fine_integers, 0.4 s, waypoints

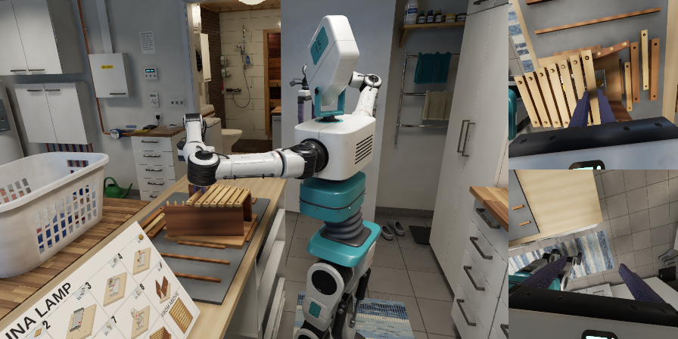R 349 -368 322, 0 0 -100, 0 -100 0, 128. L 440 318 178, 0 0 -100, 93 38 0, 20. Base. Camera -419 1098 647, 57 -75 -33, -80 -60 -3
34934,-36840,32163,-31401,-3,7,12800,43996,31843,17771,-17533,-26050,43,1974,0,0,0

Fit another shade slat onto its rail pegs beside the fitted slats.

34936,-36834,32166,-31404,-2,7,12800,43994,31832,17569,-17430,-26139,28,3474,-1,-1,-2
